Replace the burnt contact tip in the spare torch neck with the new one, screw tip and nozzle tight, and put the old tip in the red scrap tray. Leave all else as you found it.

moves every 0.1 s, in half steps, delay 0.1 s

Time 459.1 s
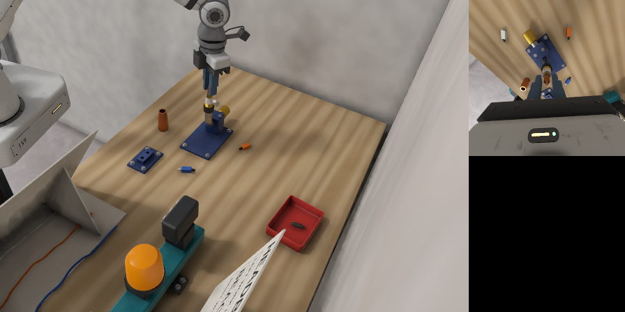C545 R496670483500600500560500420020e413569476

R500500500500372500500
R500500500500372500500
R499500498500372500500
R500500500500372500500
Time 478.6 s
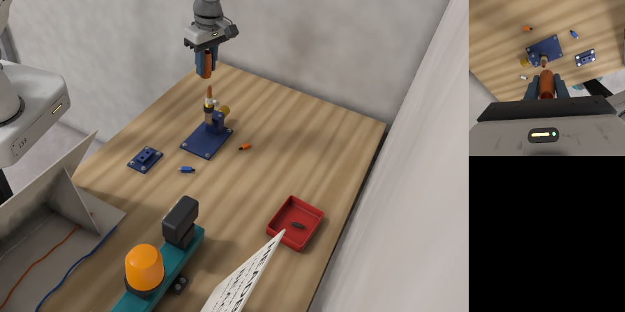C545 R495658483499600500437499422030e408566476

R503522498
R500508500500494500500
hold
R498498501500500500500
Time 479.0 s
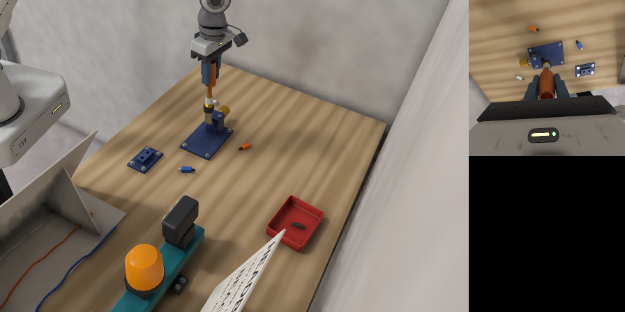C545 R495661482499600500443500418030e410567476

hold
hold
hold
R498510501
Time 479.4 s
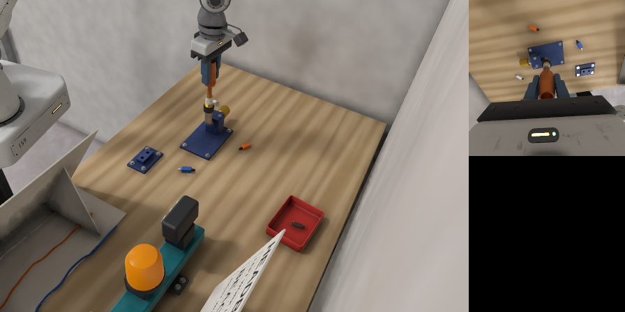C545 R495661482500600500443500418030e410567476

R498522501
R498534501
R498536501
R500532503
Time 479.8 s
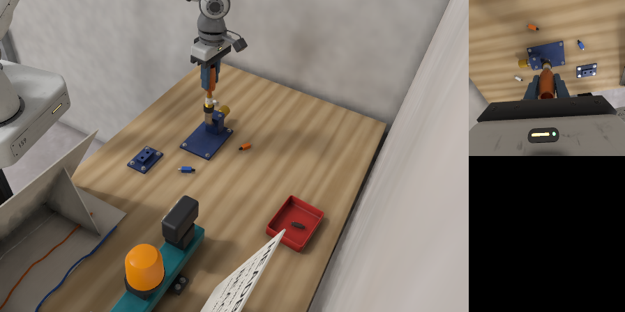C545 R495668483499600500443500418030e411568476

R500522503
R500510500
hold
hold
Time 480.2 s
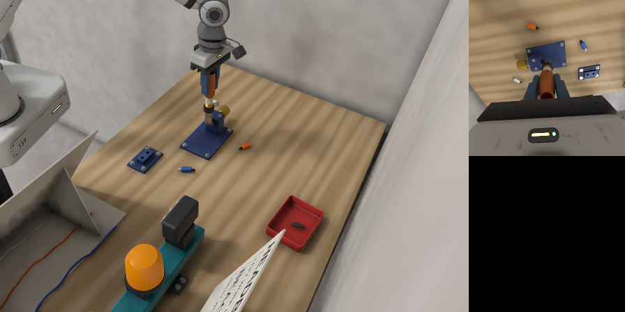C545 R495670483500600500443500418030e413569476

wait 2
R500500500
R499504498
R500506497
R502508499
R501510502
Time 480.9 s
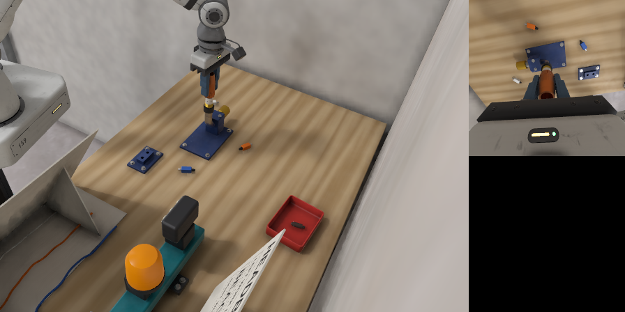C545 R495671482500600500443500418030e413570476

R498512501
R500512500
R500510500
R500512500
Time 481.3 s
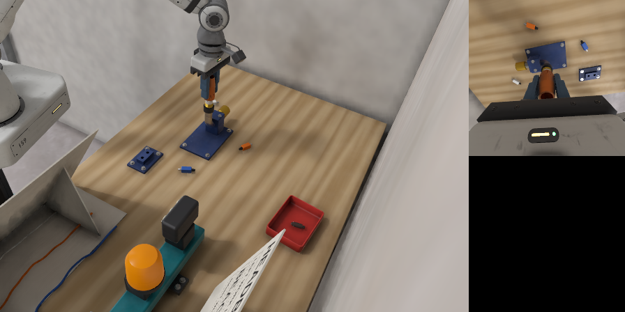C545 R495673483500600500443500418030e414570476

R497512500
R499510498
R502510499
R501510502
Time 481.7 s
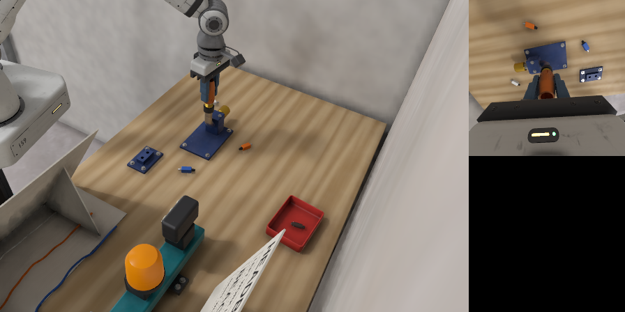C545 R495676482500600500443500418030e415571476

R500512500
R498512501
R499510498
R497508500
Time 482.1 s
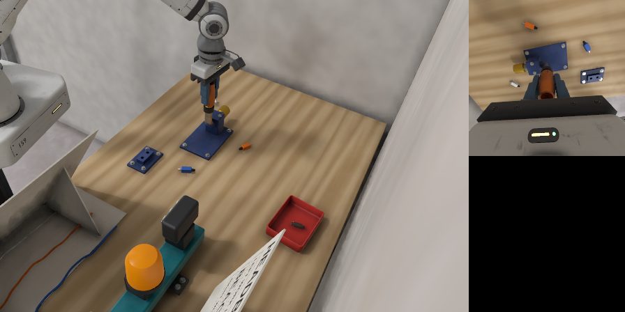C545 R495678482500600500443500418030e416572476

hold
hold
R497508500500550500500
R497508500500600500500
R497508500500626500500
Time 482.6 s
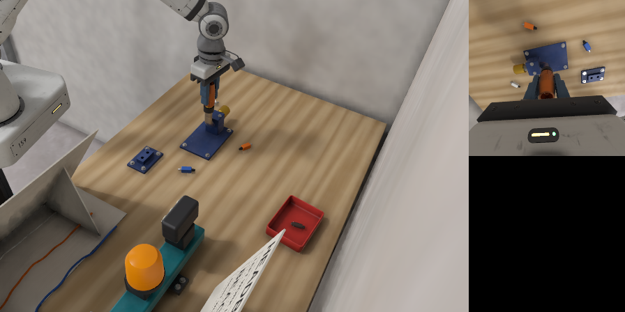C545 R495678483500600500420500440030e416572476

R497506500500628500500
R497508500500630500500
R497508500500632500500
R498506501500630500500
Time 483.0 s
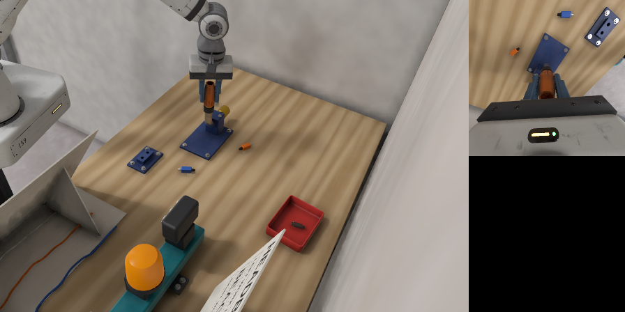C545 R495678483500600500403500524030e416572476

R498506501500630500500
R498506501500630500500
R500506500500630500500
R501506502500630500500
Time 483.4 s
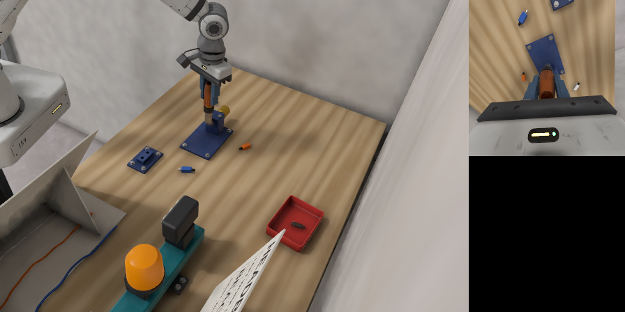C545 R495678483500600500447500585030e416572476

R501506502500630500500
R501506502500632500500
R501506502500632500500
R501506502500630500500
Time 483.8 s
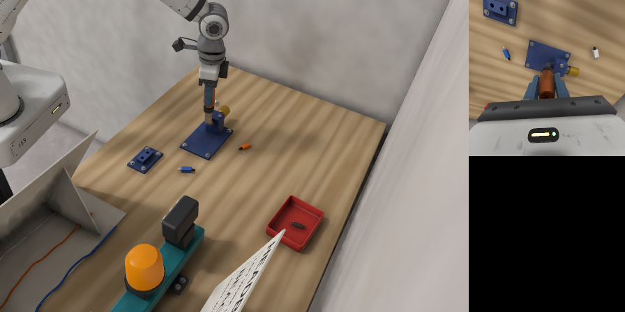C545 R495678483500600500534500594030e416572476

R501506502500630500500
R500506500500630500500
R500506500500630500500
R500506500500630500500
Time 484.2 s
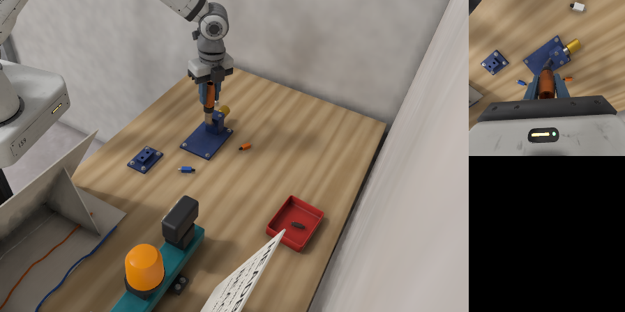C545 R496678483500600500597500523030e416572476

R500506500500630500500
R500506500500630500500
R499506498500622500515
R499506498500582500508
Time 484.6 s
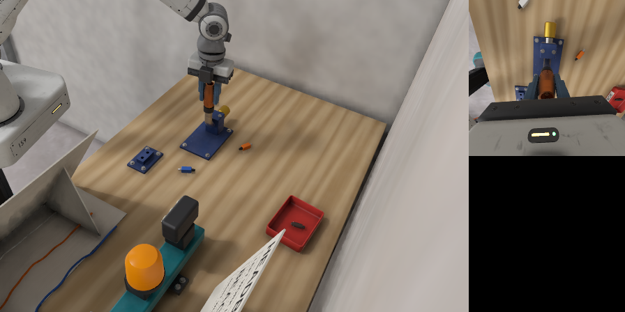C545 R496678483500600500585500448030e416572476

R499506498500536500500
hold
hold
hold
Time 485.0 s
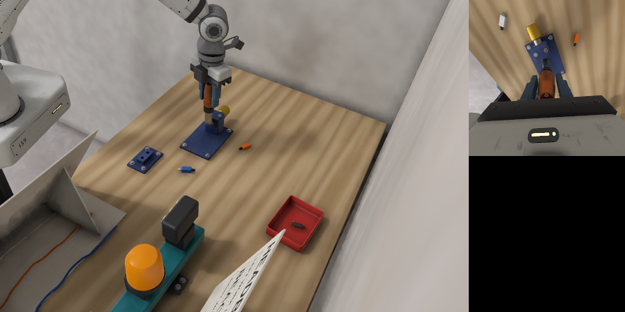C545 R495679482500600500569500428038e416572476

hold
hold
R500498500500450500500
R500498500500400500500
R500500500500374500500
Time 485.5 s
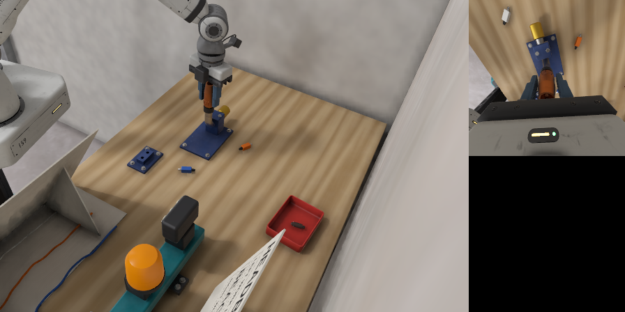C545 R496679482500600500589500454038e416572476

R500500500500372500500
R500500500500372500500
R500498500500370500500
R497498500500370500500
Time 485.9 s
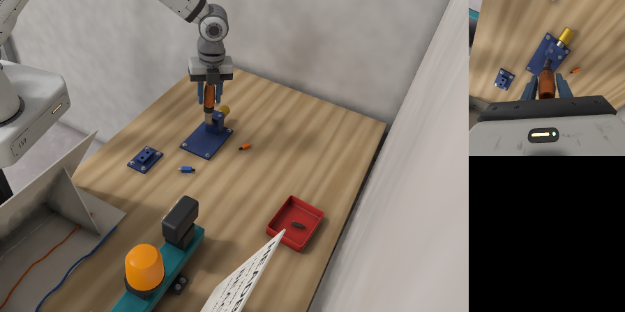C545 R496679483501600500587499549038e416572476

R499498498500370500500
R500500500500372500500
R501502502500372500500
R498502501500372500500
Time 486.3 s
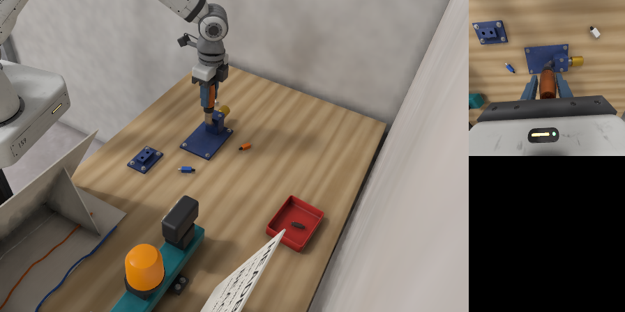C545 R495679483500600501527499596038e416572476

R500498500500372500500
R499496498500370500500
R500498500500370500500
R500500500500372500500
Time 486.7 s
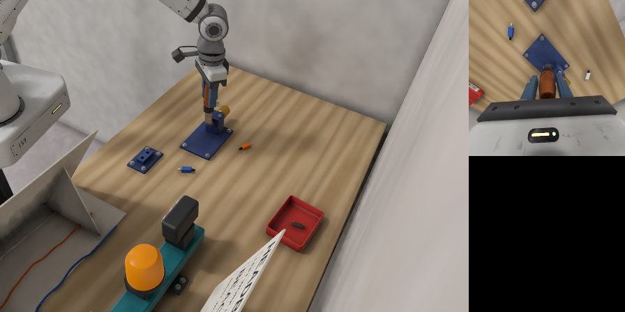C545 R495679483500600501442499581038e416572476

R501500502500372500500
R501498502499370498500
R500498500499370498500
R500498500500372500500
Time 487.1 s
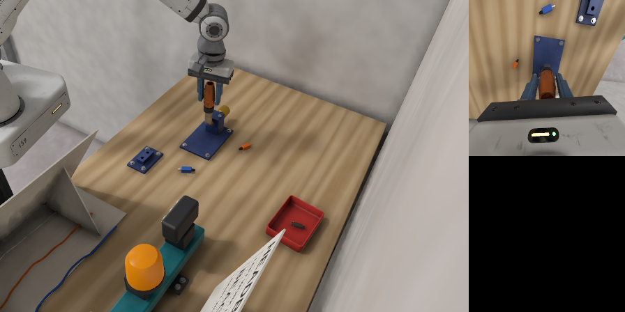C545 R495678483500600500400500495038e416572476

R500500500500372500500
R501500502500372500500
R498498501500380500463
R498498501500420500500
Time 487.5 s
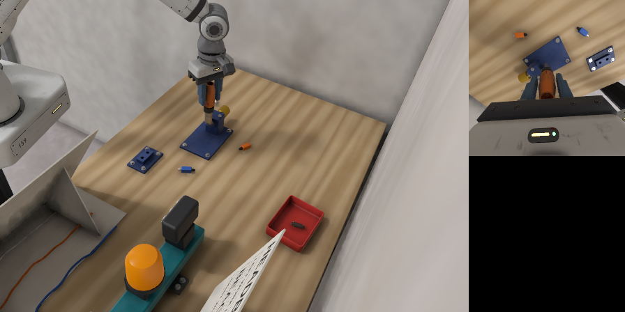C545 R495678483499600500431499428036e416572476

R500500500500466500500
hold
R500500500500508500500
R501500502500550500500
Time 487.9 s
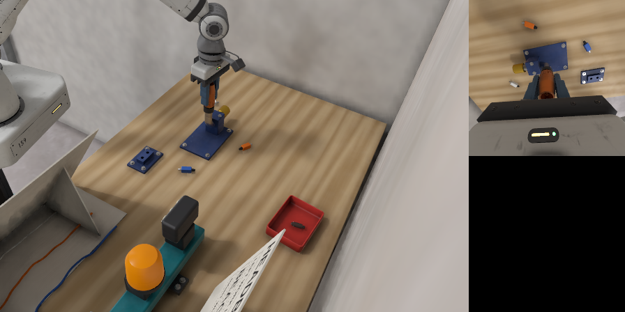C545 R495678483499600500440499420030e416572476

R501502502500596500500
R501502502500624500500
R500502500500630500500
R500502500500630500500
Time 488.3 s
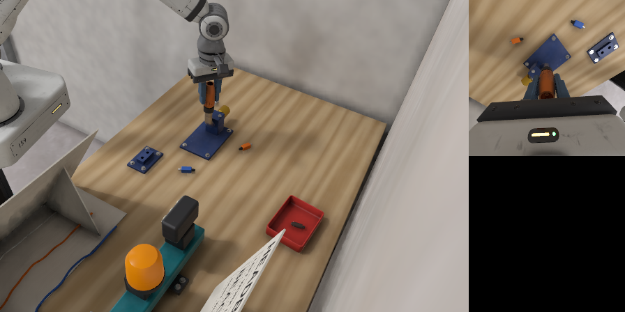C545 R495678483499600500402499480030e416572476

R500502500500628500500
R500500500500628500500
R500500500500630500500
R498500501500630500500
